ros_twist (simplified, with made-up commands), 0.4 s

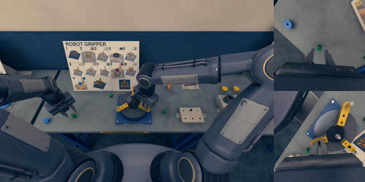R 343 -40 103, 0 0 -100, 71 70 0, 9. L 326 353 60, 0 0 -100, 70 -71 0, 35. Base. Head 0 54. Camera 45 0 646, 58 0 -81, 0 -100 0

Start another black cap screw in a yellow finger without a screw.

right_twist: {linear: {x: 0.000, y: 0.000, z: 0.000}, angular: {x: 0.00, y: -0.01, z: -2.00}}
right_gripper: {position: 0.000}
left_twist: {linear: {x: 0.000, y: 0.000, z: 0.000}, angular: {x: 0.00, y: 0.00, z: 0.00}}
left_gripper: {position: 0.035}
cmd_vel: {linear: {x: 0.000, y: 0.000}, angular: {z: 0.000}}
head: {pan: 0.00, tilt: 0.00}
